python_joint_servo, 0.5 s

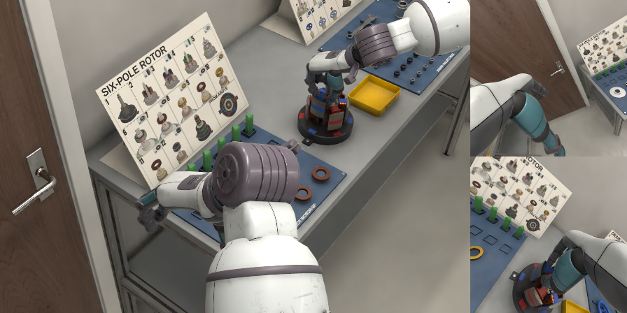R joints 140 72 -123 119 52 -62 68, 689 -396 129, 2 -9 -100, 98 -18 3, 9, tips 22 37 153, 25 78 155, 9 56 79. L joints 122 75 -58 122 -96 95 -135, 585 357 437, 0 0 -100, -100 0 0, 119, tips 21 14 152, 30 -130 154, 6 -130 154. Torso joints 450. Camera 219 852 1242, 36 -60 -72, -86 -51 0
right.servo_j([2.438, 1.256, -2.150, 2.084, 0.911, -1.088, 1.182])
right.gripper.move(0.009)
right.move_thumb(0.022, 0.037, 0.153)
right.move_index(0.025, 0.078, 0.155)
right.move_middle(0.009, 0.056, 0.079)
left.servo_j([2.123, 1.301, -1.014, 2.133, -1.678, 1.664, -2.354])
left.gripper.move(0.119)
left.move_thumb(0.021, 0.014, 0.152)
left.move_index(0.030, -0.130, 0.154)
left.move_middle(0.006, -0.130, 0.154)
torso.move(0.450)

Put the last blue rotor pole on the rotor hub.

right.servo_j([2.344, 1.256, -2.114, 2.076, 0.847, -1.065, 1.216])
right.gripper.move(0.000)
right.move_thumb(0.024, 0.054, 0.149)
right.move_index(0.026, 0.062, 0.150)
left.servo_j([2.145, 1.303, -1.033, 2.134, -1.673, 1.662, -2.352])
torso.move(0.448)
